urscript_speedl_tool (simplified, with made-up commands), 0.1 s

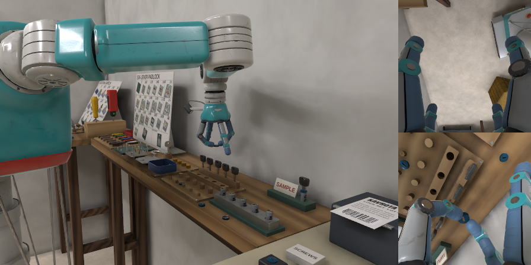R 49 203 917, 3 100 4, 95 -4 30, 11, tips 0 -13 111, 83 0 119, 0 12 111, -87 0 116. L -712 57 1272, 0 100 0, 96 0 -26, 126, tips 0 73 123, 73 0 123, 0 -73 123, -73 0 123. Base. Camera 294, 0 18 98, 100 0 0

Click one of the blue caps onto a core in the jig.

right: speedl(in_tool([-0.230, -0.009, 0.014, 0.24, 0.11, 0.68]), a=5)
right: rq_move(255)
right: set_thumb([0.000, 0.000, 0.000])
right: set_index([0.000, 0.000, 0.000])
right: set_middle([0.000, 0.000, 0.000])
right: set_ring([0.000, 0.000, 0.000])
left: speedl(in_tool([0.000, 0.000, 0.000, 0.00, 0.00, 0.00]), a=5)
left: rq_move(0)
left: set_thumb([0.000, 0.000, 0.000])
left: set_index([0.000, 0.000, 0.000])
left: set_middle([0.000, 0.000, 0.000])
left: set_ring([0.000, 0.000, 0.000])
set_base([0.000, 0.000, 0.00])
